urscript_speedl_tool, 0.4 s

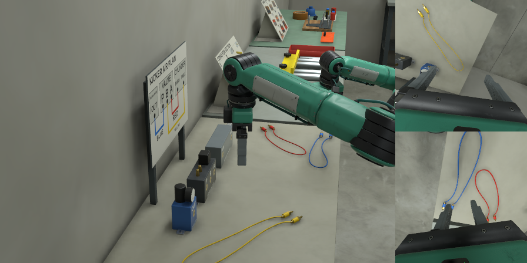R 465 778 1979, -5 98 17, -97 -1 -23, 43. L 100 591 1256, 0 100 0, -7 0 -100, 110. Base. Camera 936, -1 39 92, 100 2 0

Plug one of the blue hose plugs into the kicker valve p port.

speedl(in_tool([-0.136, -0.156, 0.167, 0.18, -0.12, 0.84]), a=5) # right
rq_move(181) # right
speedl(in_tool([0.000, 0.000, 0.000, 0.00, 0.00, 0.00]), a=5) # left
rq_move(0) # left
set_base([0.000, 0.000, 0.000])
